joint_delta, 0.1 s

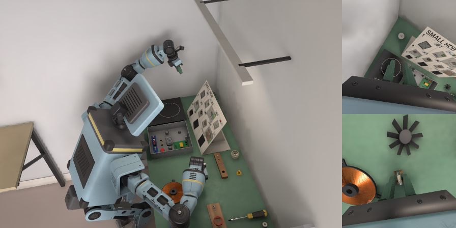R joints 112 77 -78 126 88 -92 -22, 408 -357 24, 0 0 -100, 95 -31 0, 23. L joints 152 25 -84 49 91 -105 25, 663 270 353, 29 -1 -96, 0 -100 1, 22. Torso joints 306. Base. Camera -58 -1140 1454, 30 67 -68, 88 -47 -8

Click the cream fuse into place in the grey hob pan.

R493500497499493507499500 B500500500
